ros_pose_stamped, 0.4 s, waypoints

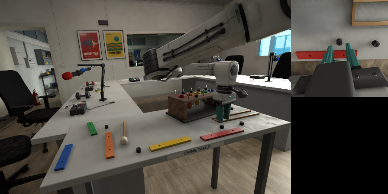R 570 -231 56, 0 0 -100, -22 -98 0, 32. Base. Camera 297 429 340, 77 -59 -25, -62 -78 -6
pose: {position: {x: 0.5700, y: -0.2311, z: 0.0563}, orientation: {x: 0.994, y: -0.108, z: -0.001, w: 0.001}}
gripper: {position: 0.0318}
base: {forward: 0.0000, left: 0.0000, turn_left: 0.000}

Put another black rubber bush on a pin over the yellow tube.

pose: {position: {x: 0.5703, y: -0.2315, z: 0.0235}, orientation: {x: 0.994, y: -0.108, z: -0.001, w: 0.001}}
base: {forward: 0.0002, left: 0.0001, turn_left: 0.000}
